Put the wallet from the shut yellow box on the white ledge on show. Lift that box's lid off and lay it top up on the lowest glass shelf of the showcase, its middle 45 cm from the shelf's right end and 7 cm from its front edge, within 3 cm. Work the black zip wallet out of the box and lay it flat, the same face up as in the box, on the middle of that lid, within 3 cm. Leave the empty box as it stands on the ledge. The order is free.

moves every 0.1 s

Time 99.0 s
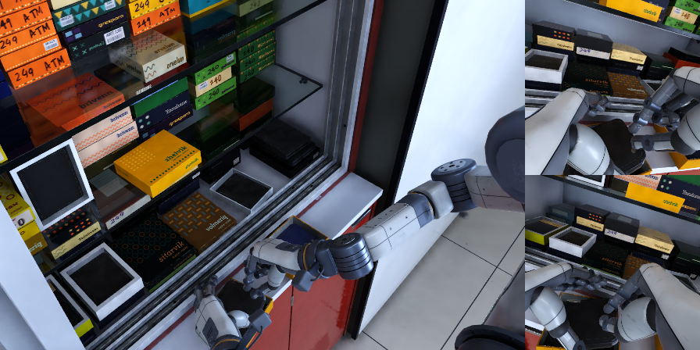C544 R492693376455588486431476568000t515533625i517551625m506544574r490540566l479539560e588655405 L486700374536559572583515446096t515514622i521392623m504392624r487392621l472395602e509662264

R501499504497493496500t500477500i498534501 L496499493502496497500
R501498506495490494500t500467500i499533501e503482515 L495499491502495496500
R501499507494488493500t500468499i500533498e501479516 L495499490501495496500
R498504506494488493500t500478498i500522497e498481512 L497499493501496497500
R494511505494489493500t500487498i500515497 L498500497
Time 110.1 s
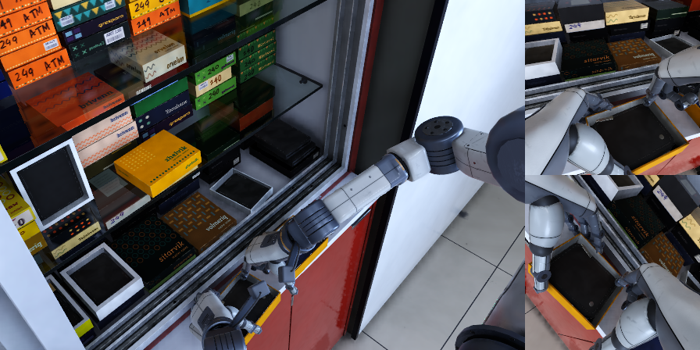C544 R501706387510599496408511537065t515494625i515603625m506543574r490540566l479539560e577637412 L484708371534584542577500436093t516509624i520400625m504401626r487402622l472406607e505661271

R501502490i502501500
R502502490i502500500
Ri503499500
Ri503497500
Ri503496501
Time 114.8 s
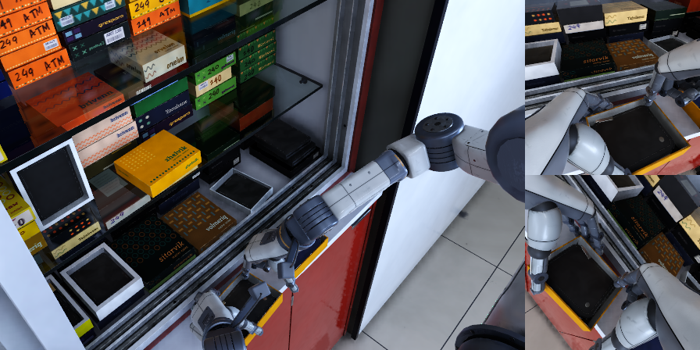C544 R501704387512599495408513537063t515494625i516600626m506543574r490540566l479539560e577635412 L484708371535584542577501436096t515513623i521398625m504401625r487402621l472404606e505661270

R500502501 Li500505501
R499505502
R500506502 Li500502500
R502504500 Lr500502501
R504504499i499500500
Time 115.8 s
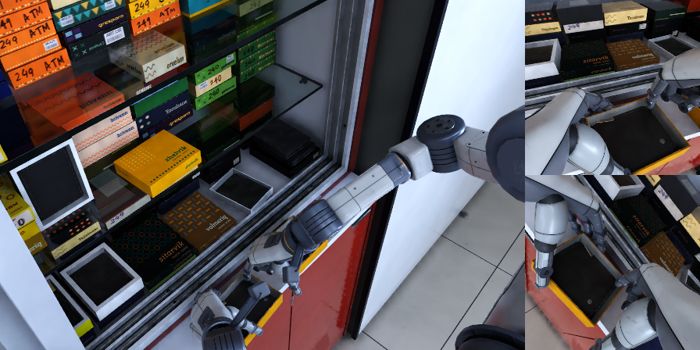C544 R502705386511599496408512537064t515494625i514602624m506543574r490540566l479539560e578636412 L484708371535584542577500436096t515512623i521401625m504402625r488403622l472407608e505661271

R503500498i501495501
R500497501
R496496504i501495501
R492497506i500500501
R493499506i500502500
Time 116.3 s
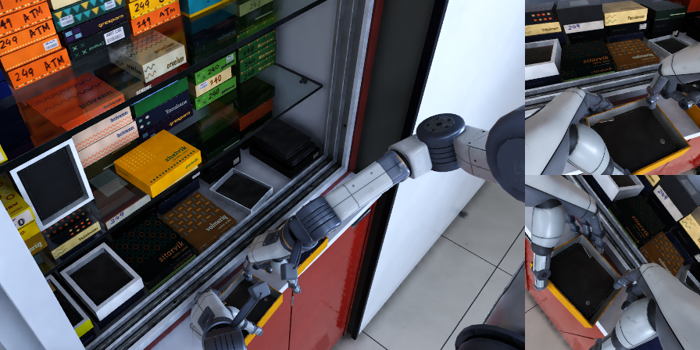C544 R501704387512599495408513537062t515494625i515598626m506543574r490540566l479539560e578636412 L484708371535584542577500436096t515512623i521401625m504402625r488403622l472407608e505661271

Ri500502500
hold
hold
R500503499
R501505499
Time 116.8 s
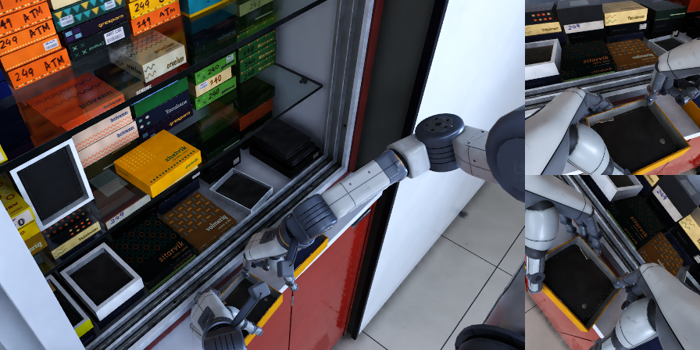C544 R501704388512599495408513537062t515494625i515599626m506543574r490540566l479539560e577636412 L484708371535584542577500436096t515512623i521401625m504402625r488403622l472407608e505661271

R501505498
R501504497
R500503495
R500502495
R500502494i501500500
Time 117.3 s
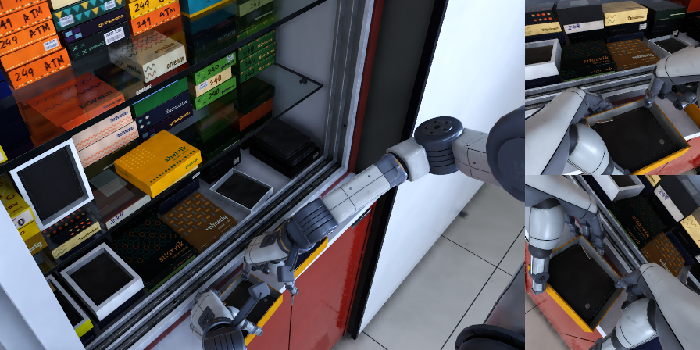C544 R501705387511599496408512537063t515494625i514600625m506543574r490540566l479539560e577637411 L484708371535584542577500436096t515512623i521401625m504402625r488403622l472407608e505661271

R500502494 Lt499494502m501505501r499501500
R501502494i502500500 Lt500498501i500501500m500501500r500501500
R502502494i503500499 Lt500500499i500499500m500499500r500499500l500499500
R503502495i504500499 Lt500502499i500497500m500496500r501496500l500497499
R504502496i503502499 Li500497500m500497500
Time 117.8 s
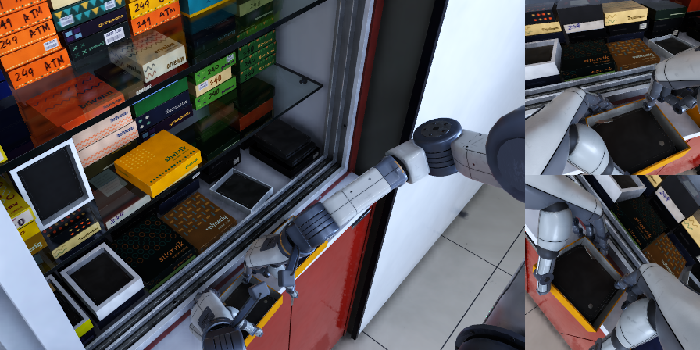C544 R501705385511599496408512537062t515494625i514599626m506543574r490540566l479539560e577637411 L484708371535584542577500436096t514515622i521399625m504401625r488401622l472406608e505661270

R505502495i503503498 Li500498500r500498500
R504501496i502505497
R502498499i502506497 Lt501499500
R500495502i502504497e499493503
R497495507i500501500 Lt501498499
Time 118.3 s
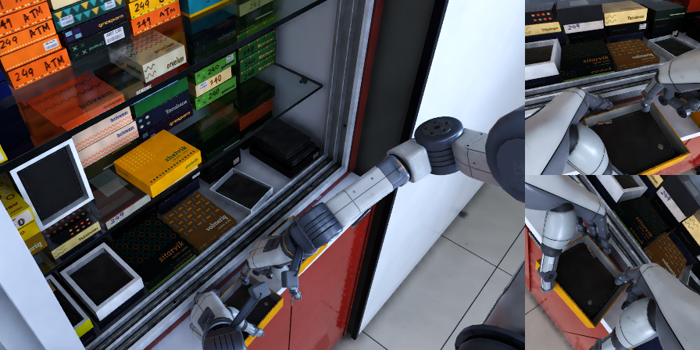C544 R502704384511599495408512537065t515494625i517605623m506543574r490540566l479539560e577636412 L484708371535584542577501436096t515517621i521397625m504399625r488399622l472404607e505661270

R496498510i498496502 Lt502498500
R496501511i498495503
R497503509i499496502 Lt498499500
R498502505 Lt501500501i500497499m500496500r500496500l500497499
Ri500498500 Lt501498502m500495500r500494500l500492496
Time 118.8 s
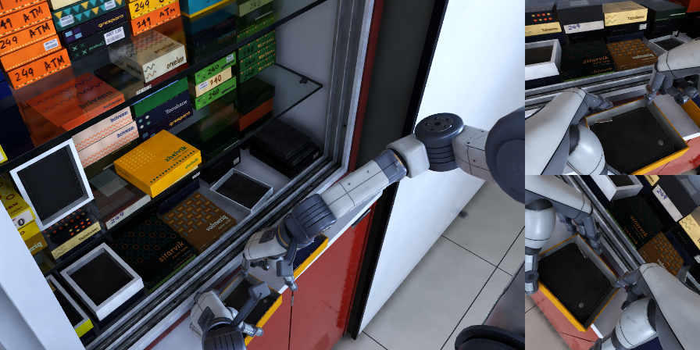C544 R500704388512599495408513537063t515494625i515600626m506543574r490540566l479539560e577635412 L484708371535584542577501436096t515515621i521396625m504398625r488398622l472403606e505661270

Lt501497502
Lt501497502l500494497
Ri500501500
Lt499499501
R500501500 Lt498498500
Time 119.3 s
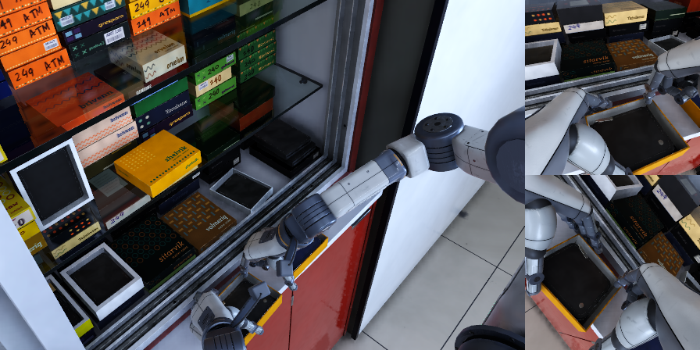C544 R500704388512599495408513537063t515494625i515600625m506543574r490540566l479539560e577635412 L484708371535584542577501436096t517513623i521394624m504394625r488393622l472396603e505661270

R500503500 Lt498498500
R500504499500501500500 Lt498498501
R500505499 Lt498497501
R500505500500501500500
R500506500
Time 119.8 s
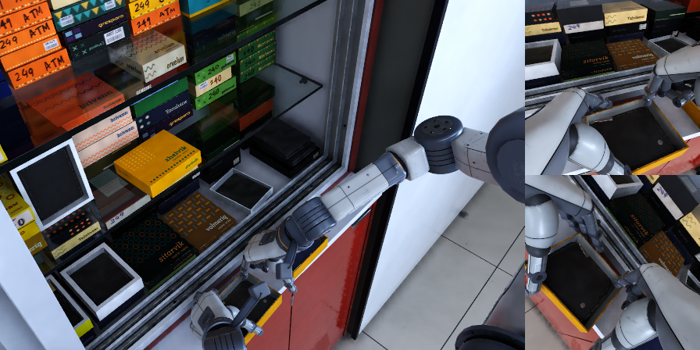C544 R500706388511599495408512538063t515494625i515600625m506543574r490540566l479539560e577636411 L484708371535584542577500436096t515513623i521394624m504394625r488393622l472396603e505661270

R500506499
hold
Lt499497501
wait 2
R500503500500500500500 Lt499497500
R501506499 Lt499499500
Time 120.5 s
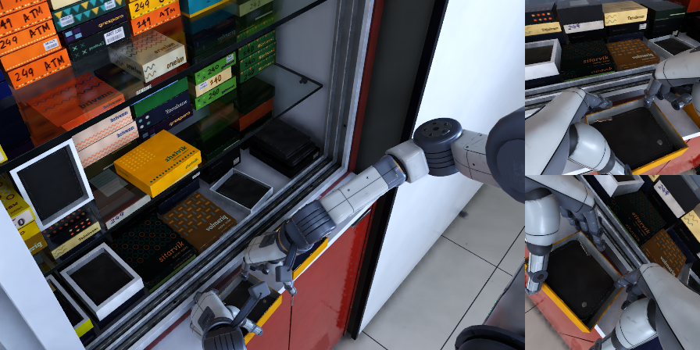C544 R500708388511599495408512538063t515494625i515600625m506543574r490540566l479539560e577637411 L484708371535584542577500436096t515512622i521394624m504394625r488393622l472396603e505661270

R501507499500500501500 Lt498500499
R501506499 Lt497501499
Lt498502499
R500503499i501499500
Lt500496502i500504501m500505500r500505500l500504502
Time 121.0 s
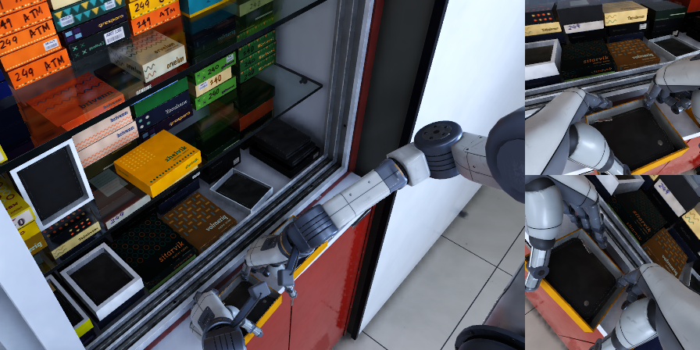C544 R500710388509599496408510539063t515494625i514600625m506543574r490540566l479539560e577639411 L484708371535584542577501436096t513515621i521394624m504394625r488393622l472396603e505661270

Lt501494503
Ri501499501 Lm500505500r500504500l500504502
Lt501495502m500501500r500504500l500505502
Ri502498501 Lt501489503i500506501m500502500r500505500l499500500
Lt501481505i500510503m500504501r500501500
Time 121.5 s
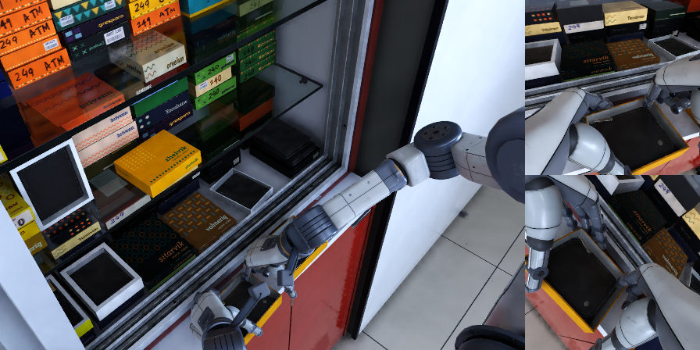C544 R500710388509599496408510539063t515494625i515600625m506543574r490540566l479539560e577639411 L484708371535584542577501436096t514513622i521398625m504398625r488400622l473407608e505661270

Lt500475505i500512503m500506501r500502500l500495498
Lt500477505r500503500l500497499
hold
Lt499480503r500504501
hold
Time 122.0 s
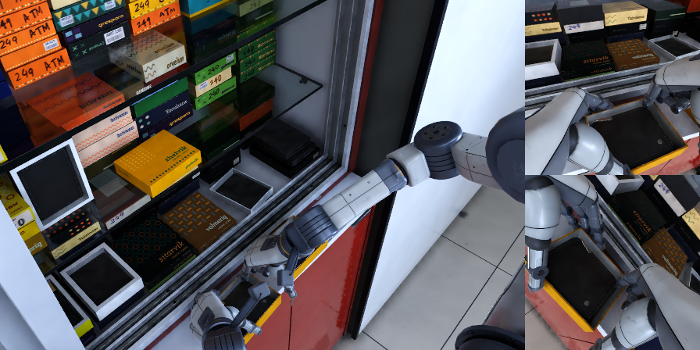C544 R500710388509599496408510539063t515494625i515600625m506543574r490540566l479539560e577639411 L484708371535584542577501436095t514509624i521399626m504400626r488400622l472403606e505661270

hold
R500501497i502498500
R500500496
R500499496
R499497496
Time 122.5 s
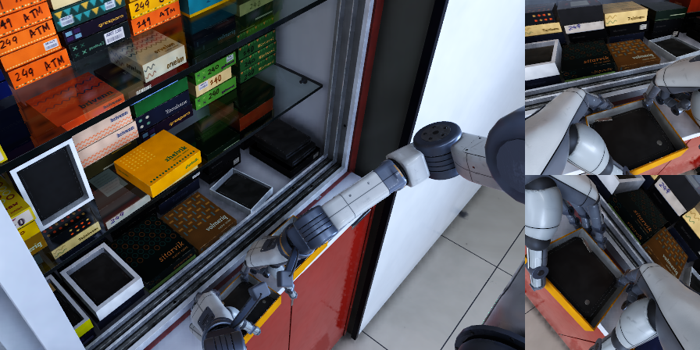C544 R500710387510599496409511539063t515494625i515600625m506543574r490540566l479539560e577639411 L484708371534584542577501436094t513509624i521399626m504400626r488400622l472403606e505661270

R498494497500499500500
R498492497
R499490497
R499489498i502498501
R498489498497501502500 Lt502481504
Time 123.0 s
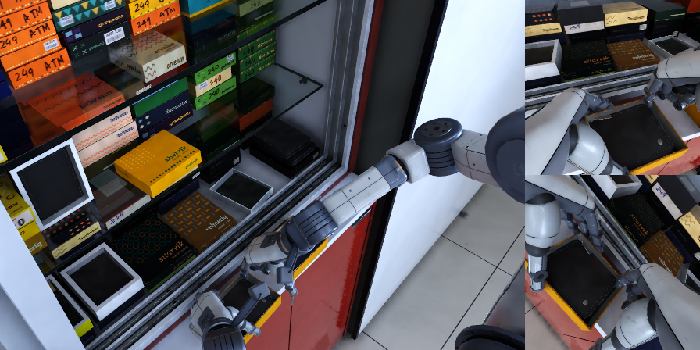C544 R500706387510599495409511539063t515494625i515600625m506543574r490540566l479539560e577637411 L484708371534584542577501436094t512509624i521399626m504400626r488400622l472403606e505661270

R498490497495503504500
R498490496492505506500
R498491496490507508500e510501505
R498492496489508509500
R498493495489508508500i502499501
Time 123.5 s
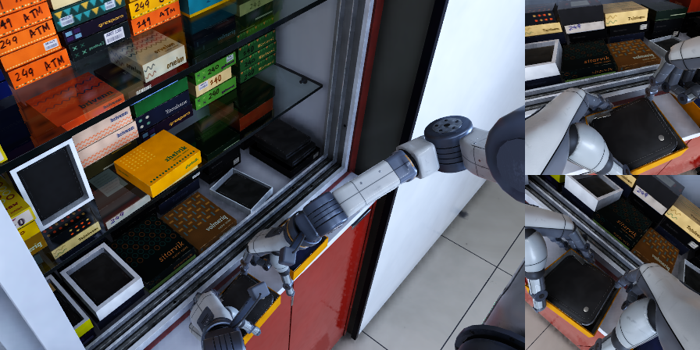C544 R499702385497598479414508550063t515494625i515599625m506543574r490540566l479539560e582638414 L483708371534584542577501436095t514510624i521399626m504400626r488400622l472403606e505661270

R498493495488508508500
R497493495489508508500
R497495496490507508500
R497496496492505506500
R498497497495503504500i503499501
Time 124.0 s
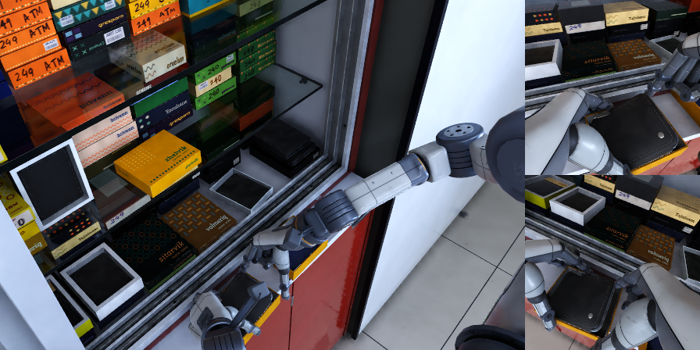C544 R498699384482592465421508560063t515494625i514599626m506543574r490540566l479539560e589642414 L483708371534584542577501436095t514510624i521399626m503400626r487400622l472403606e505661270

hold
hold
R501501496498500502500i503500500
R504502494497501504500
R506503494496501504500i503500500
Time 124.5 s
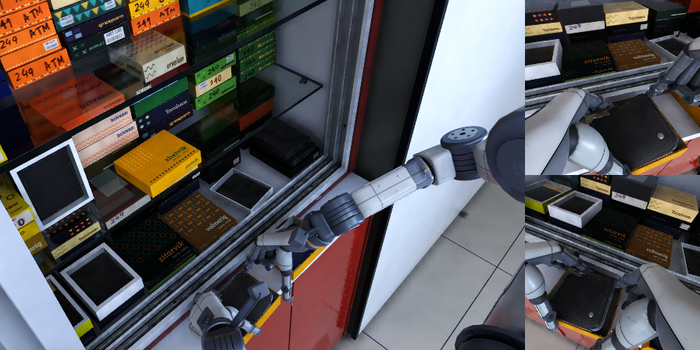C544 R499699383477590463422506562063t515494625i515600625m506543574r490540566l479539560e591644414 L483708371534584542577501436095t513510624i521399626m504400626r487400622l472403606e505661270

R507504495496501504500
R508506495496502504500
R508507494496502504500i502498500
R509507493496501504500i501497500
R509507492495501504500i501497500 Lt503481504i498509502
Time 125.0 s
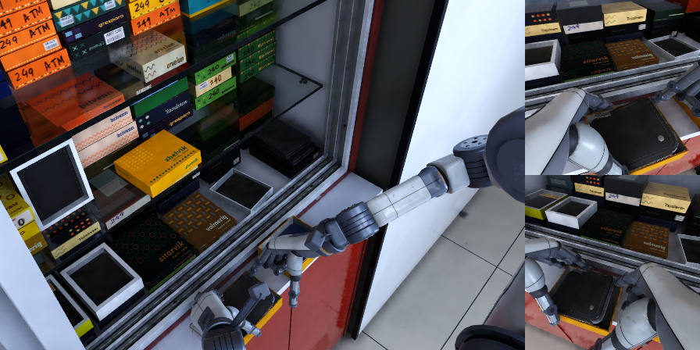C544 R503702382468585458425504566064t515494625i516601625m506543574r490540566l479539560e598648414 L484708371535584542576501435095t512510623i521400626m504400626r488400622l472403606e505661270

R509507491495502504500i501497500
R507505493496502504500i501500499
R504503495i501502498
R502501497i501504498
Ri501503498
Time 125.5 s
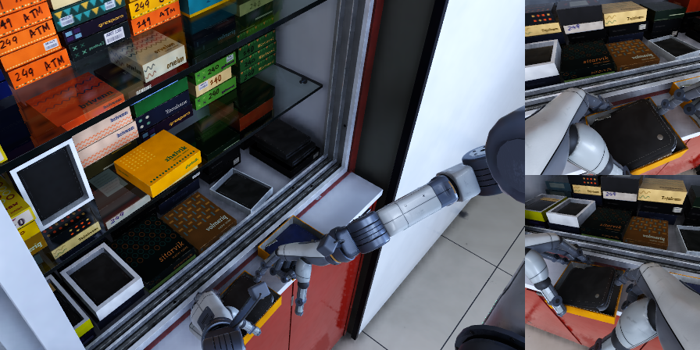C544 R506704379464582456426504567065t515494625i516603624m506543574r490540566l479539560e603652412 L484708371535584542576501435095t513510624i520399626m504400626r488401622l472403606e505661270

Ri500501499
Ri500499500
R497498500i500497501
R495497500499499501500i501496502
R495495499498499502500i501496502
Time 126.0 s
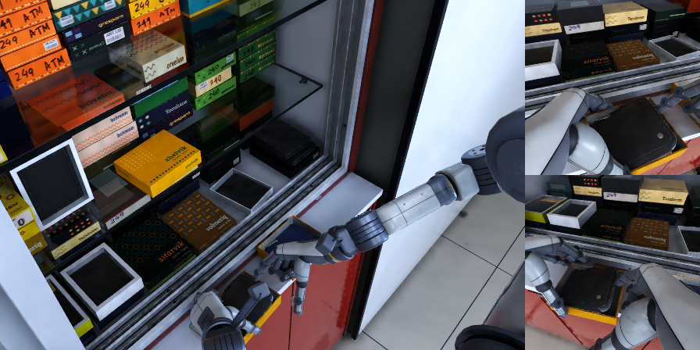C544 R505703379463581455426504567065t515494625i514603624m506543574r490540566l479539560e603651412 L483708371534584542577501436095t514509624i520399626m503400626r487401622l472403606e505661270

R497492498497499503500i502496502
R497490497497499503500i502496502e501495503
R497490496496499503500i503496502e501495503
R497491496495499504500i503496502e502498502
R497491496495498504500i503496502
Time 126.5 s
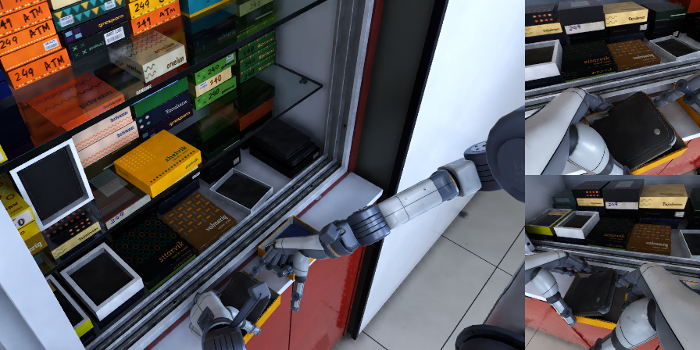C544 R503698378459576449426504567064t515494625i514601625m506543574r490540566l479539560e604650413 L483708371534584542577501436095t514509624i520399626m503400626r487401622l472403606e505661270

R497491495496498504500i503495502
R496491494496498504500
R496492493495499504500
R496493493495499503500 Lt500483503i500511502m501505500r501504501
R496494493496498503500
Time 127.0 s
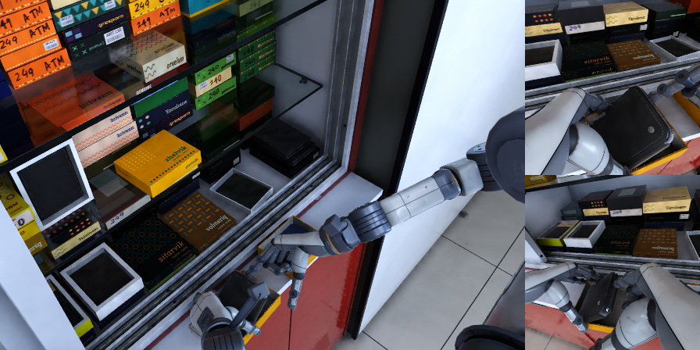C544 R502693376455569444425504566063t515494625i515600626m506543574r490540566l479539560e605650413 L483708371534584542577501436095t514510624i520399626m504400626r488401622l472403606e505661270

R496494493497498503500
R496495493497498502500i502497500
R497496494497498502500i502497500
R498498495i502497500
Ri502499499
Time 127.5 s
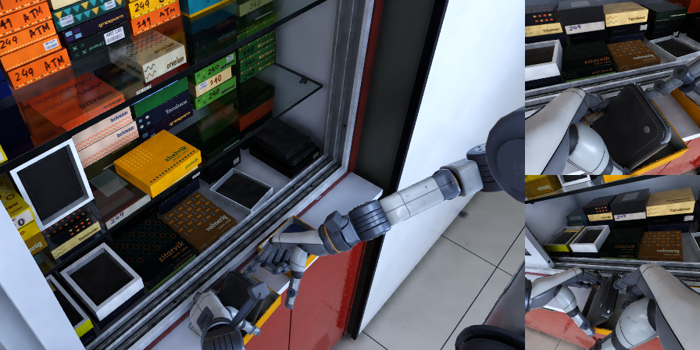C544 R500691375453566442424504565062t515494625i515598626m506543574r490540566l479539560e605651413 L483708371534584542577501436095t513510623i520400626m504400626r488401622l472403606e505661270

Ri502501499
R499501496i502501499
Ri502501499
Lt500487503i500507501m500503500r500502500
Ri501499501 Lt500496501i500502500m500501500r500501500
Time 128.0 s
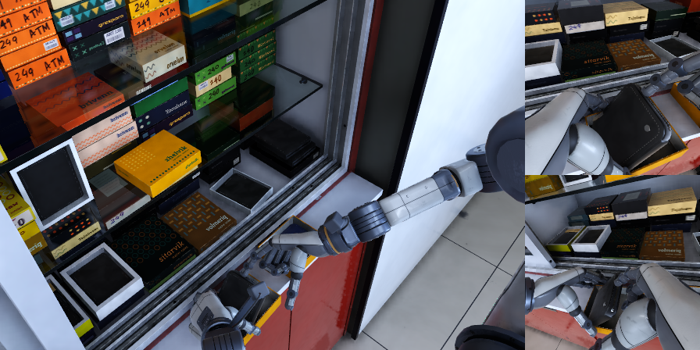C544 R500691374453566441424504565064t515494625i516602624m506543574r490540566l479539560e605651413 L483708371535584542577500436095t513510623i520400626m504400626r488401622l472403606e505661270

Lt500501500i500499500m500499500r500499500l500499500
Ri500497502 Lt500502499m500498500r500498500l500498499
Lt500502499i500499500m500497500r500498500l500497498
Ri500496501 Lt500504499i500495498m500493499r500493499l500492496
Lt501506497i501491496m500491498r500490497l499488493
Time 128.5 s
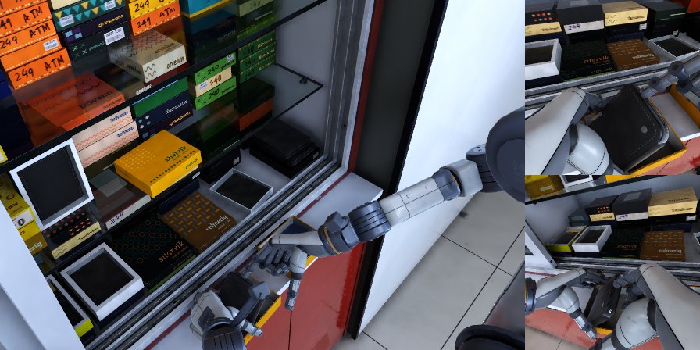C544 R500690374453566441424504564063t515494625i516599626m506543574r490540566l479539560e605651413 L484708371535584542577500436096t513515622i520394624m504394625r488395622l473399604e505661270

Lt501504498i501491496m500493498
Ri499499500 Li501496498m500497498
Ri499500500 Lt501500500
L500499500501500500500t501499501i500502501l500501500
L501495501505499498500l500501500
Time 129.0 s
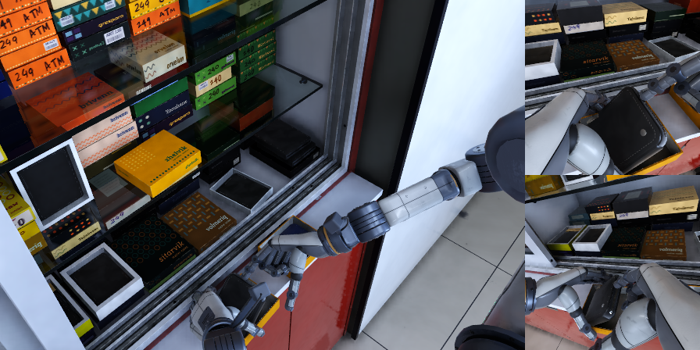C544 R500691374454566440423504564062t515494625i515599626m506543574r490540566l479539560e604651413 L484708371535584543577501436096t515517620i521389621m504389623r488389619l472391599e505661270

Ri500501500 L503490502509498496500l500501500
L505487504512497494500t500499500
L505486504514497494500t500496502i500503502m500503502r500503502l500503502
L504487503513497495500t500494502i500503501m500501500
L504489503512498495500t500498501i500503501m500503501
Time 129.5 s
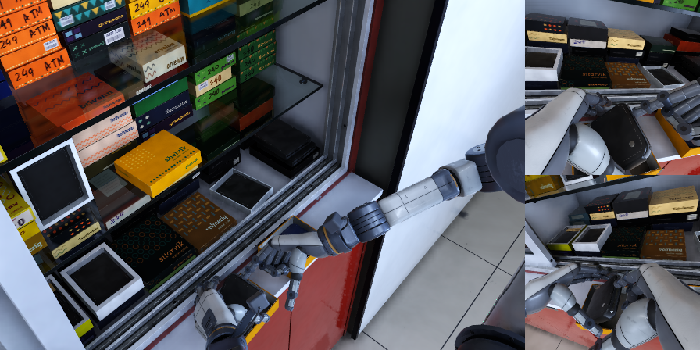C544 R500691374454566440423504564063t515494625i515600625m506543574r490540566l479539560e604651413 L486700374539567563580508441096t515512623i521393623m504391623r488391621l471395601e508662266

L503494502507499497500m500502501
Lt500501500
hold
Lt500495502i500503502m500504501r500506501l500502502
Lm500504501
Lm500504500r500505500
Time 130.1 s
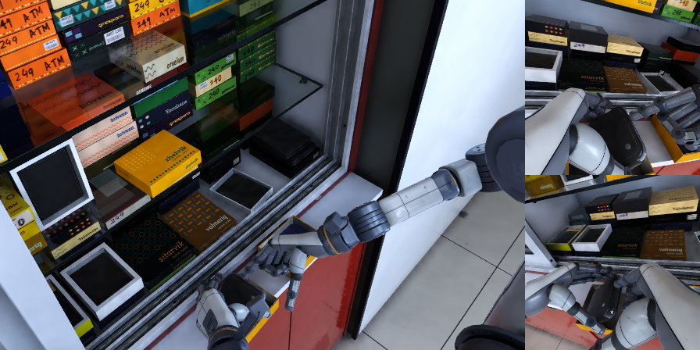C544 R500691374454566441423504564063t515494625i515600625m506543574r490540566l479539560e604651413 L487699375540564565581509442096t515510624i521395624m504396625r488396622l471396602e508661265

Lt500495501i500502501m500505500r500504500l501503501
Lt500494501i500507501m500505500r500504500l501503502
Lt500495500m500505500r500505500l500501500
Lt499500500m500505500r500504500l500498499
L500499500t500502500i500498500m500505500r500504500l500498499
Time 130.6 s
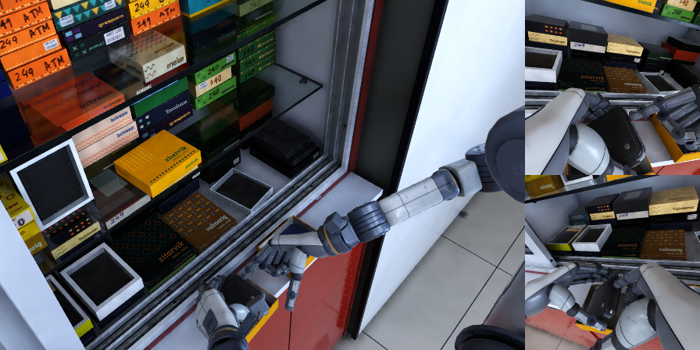C544 R500691374454566440423504564063t515494625i515600626m506543574r490540566l479539560e604651413 L487699375540564565581509442088t515505624i521402625m504403625r488403622l472399604e508661265

Lt500501500m500505500r500505500
Lt500493501i500503500m501500500l500507504
Lt500486502i500508501m501500500r500502500l500509505
Lt500481502i500509501m500502500
Lm500504500r500503500
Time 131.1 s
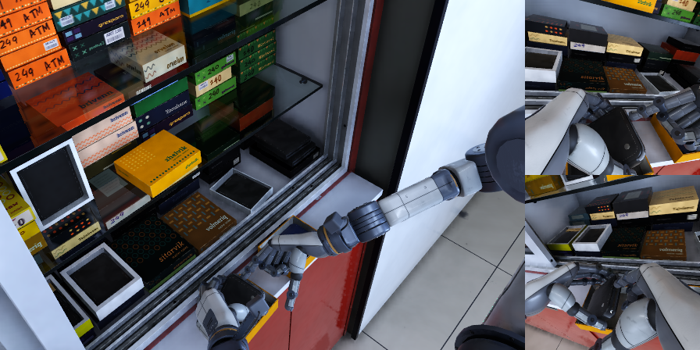C544 R500691374454566440423504564063t515494625i515600626m506543574r490540566l479539560e604651413 L487699375540564565581509442084t515502625i521403626m504404625r488405621l472406607e508661265

R500500501 Li500508501m500505500
R503497505
R506495509501500499500 Lr500504500
R507497512505499497500
R506501514509498494500 L500499500
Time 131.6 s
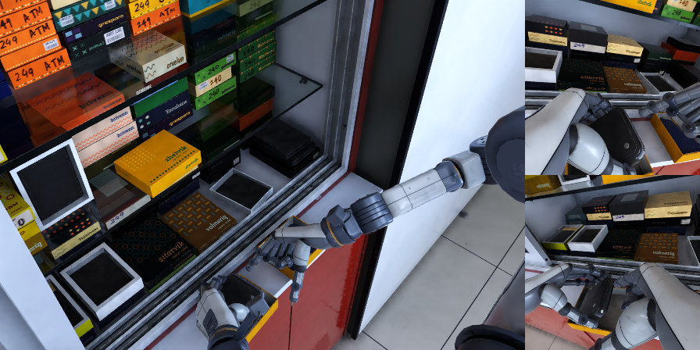C544 R503690378456570444423503564063t515494625i515600626m506543574r490540566l479539560e606648415 L487699375540564565581509442081t515501625i521405626m504406625r487407621l472406607e508661265

R504504514512497492500 L500494501
R503506513513497491500 L500489501
R503506512512497492500e489486506 L501485501
R503506511512497492500 L502482501t500486501i500507501m500505500r500504501l500501501
R502505509510497493500 L501479501497500502500
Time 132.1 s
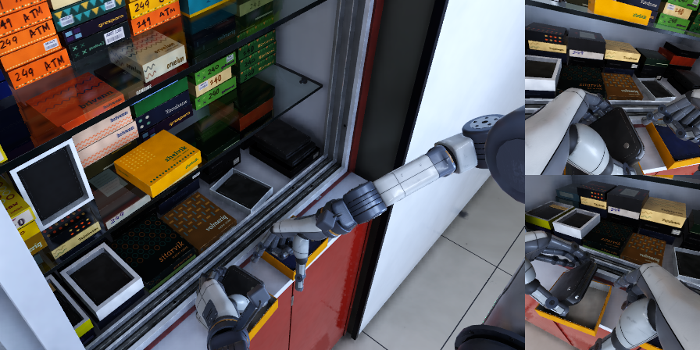C544 R505693386471587460420501560063t515494625i515600626m506543574r490540566l479539560e601640419 L488692375540565565581509442081t515501625i521405626m504406625r487407622l472407608e508661265

R501503506506498496500 L500478500494500505500
R501502503503499498500 L500479500491500508500
L499481499490500509500
L499485499491500508500
L499488499493500506500
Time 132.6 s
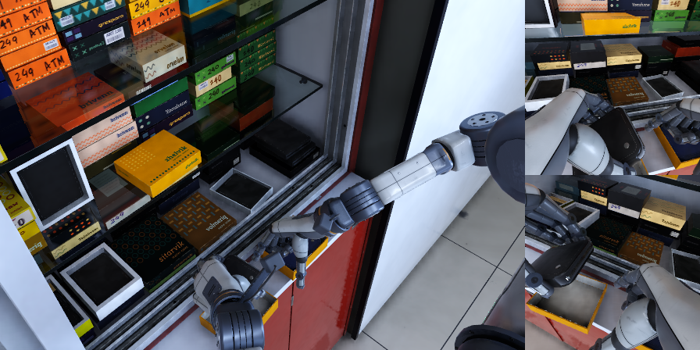C544 R505694387474589463419500559063t515494625i515600626m506543574r490540566l479539560e600639419 L487682374530579553580510440080t516501625i521405626m504406625r487408622l472408608e505660267

L500494500
L500498500
Lt498485501r501502500
hold
L500499501499500501500
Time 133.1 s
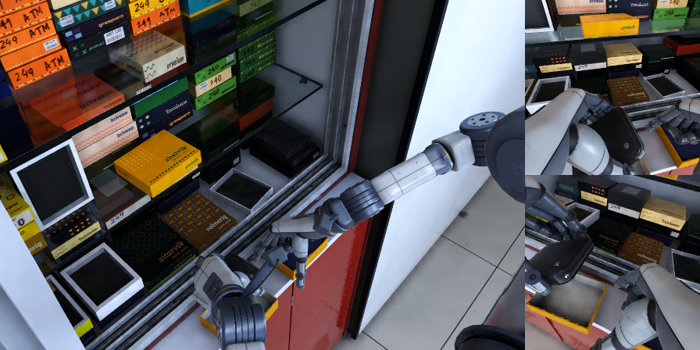C544 R505694387474589463419500559063t515494625i515600626m506543574r490540566l479539560e600639419 L487681374529581552579510440080t515501625i521405626m504406625r488407622l472408608e504660268

L499493503498500503500
L498485507498500506500
L497474511497500510500
R499501499 L496466515495501513500
R495504495501498500500 L494460519494501516500
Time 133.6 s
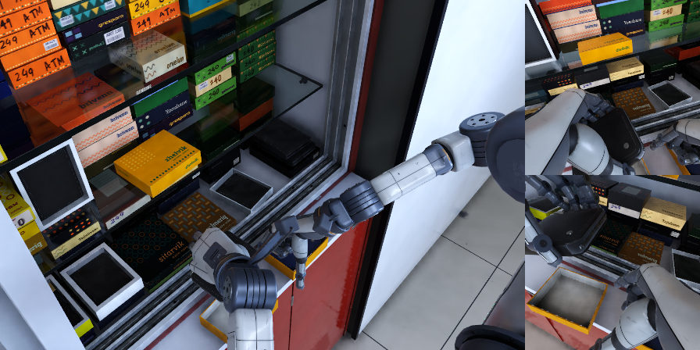C544 R505695387474589463419500558063t515494625i515600626m506543574r490540566l479539560e600639419 L484669380514588546577519439080t515501625i521405626m504406625r488407622l472408608e500659277

R490509490503496501500 L494457522494500518500
R486515485504494502500 L491456525493500517500
R485520485504493502500 L488458528493500516500
R489524490 L482462534493501514500
R494525497501498500500 L478469539493501510500
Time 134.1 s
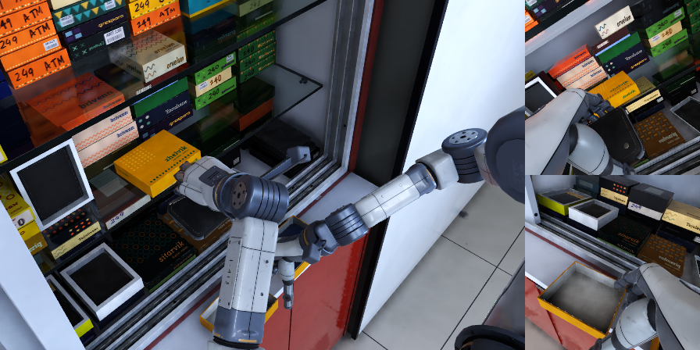C544 R498705380475590465414496551063t515494625i515600626m506543574r490540566l479539560e593645414 L476647395488593534569532435080t515501625i521405626m504406625r488407622l472408608e492648302

R497520504 L474479542494500506500
R497512509 L470488544495500502500
R498505511 L470495541497500499500t500486501i500507501m500504500
R499501512e500494503 L472499537498500497500
R500500512e500493504 L477501529498500497500
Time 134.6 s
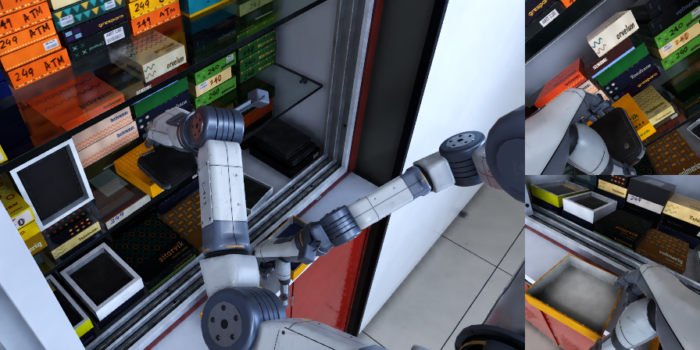C544 R497709386476591465413496550063t515494625i515600626m506543574r490540566l479539560e591646413 L461643416489596525569525432080t515501625i521405626m504406625r488407622l472408608e494632325

R500500512e501494504 L484501520
R500500511e501496503 L492501510
R500499510e502496503 L497501503501500500500
R502494502e503496503
R504487495e505495504
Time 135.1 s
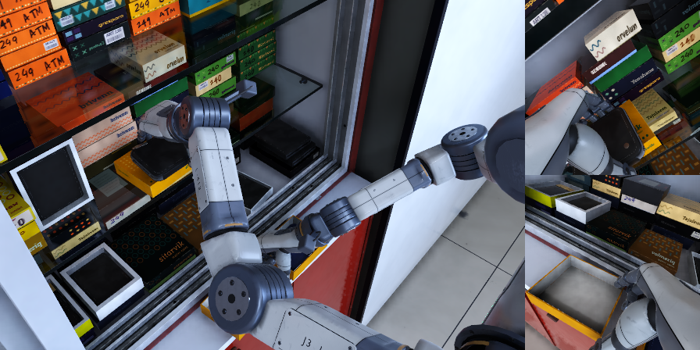C544 R498708389476591465413496550063t515494625i515600626m506543574r490540566l479539560e592643415 L458643420490596524569525431080t515501625i521405626m504406625r488407622l472408608e496627330

R508477496e509490507
R514470503501501501500e516484512
R526470510502501501500e528482514
R539474515502501500500e541481513
R545477517502501500500e547480510
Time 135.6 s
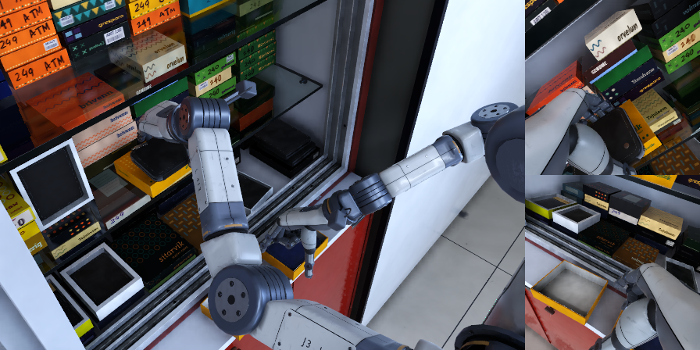C544 R511693394474591469415493552063t515494625i515600626m506543574r490540566l479539560e605636421 L458643420490596525569525432080t515501625i521405626m504406625r488407622l472408608e496628330

R545479518502501501500e549478506
R543481517502501501500e547479501
R539482515502501500500
R529486511502500500500
R520490508501500500500
